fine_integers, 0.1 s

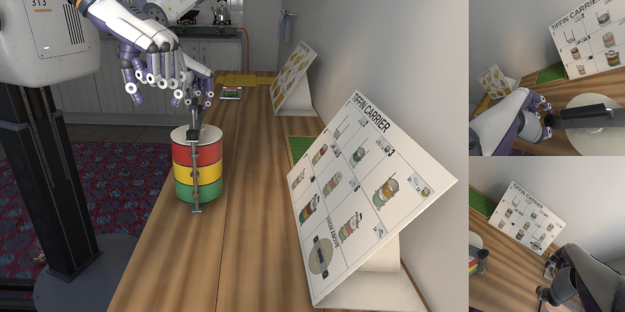R 579 -221 332, 0 0 -100, 96 30 0, 25, tips 15 19 124, 15 75 125, 6 44 74, -10 40 66, -21 39 60. L 477 70 217, 0 -1 -100, -65 -76 0, 9, tips 6 -29 125, 24 -60 126, 7 -44 70, -10 -42 61, -21 -41 56. Base. Camera 867 -586 473, -35 81 -47, 91 41 1
57946,-22137,33242,18634,25277,-21,2522,1459,1879,12423,1533,7451,12488,614,4352,7410,-989,4016,6593,-2141,3903,5963,47690,7048,21688,29435,-10838,22,874,631,-2874,12479,2424,-6047,12595,706,-4450,7002,-1010,-4168,6136,-2143,-4067,5553,0,0,0

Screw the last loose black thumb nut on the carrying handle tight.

57951,-22125,33248,18634,25276,-22,2504,1444,1891,12422,1609,7498,12494,654,4370,7407,-992,4036,6544,-2073,3881,5972,47682,7073,21665,29430,-10850,19,0,740,-4298,12271,2378,-4728,12252,701,-4451,6926,-1017,-4166,6101,-2104,-4069,5572,0,0,0
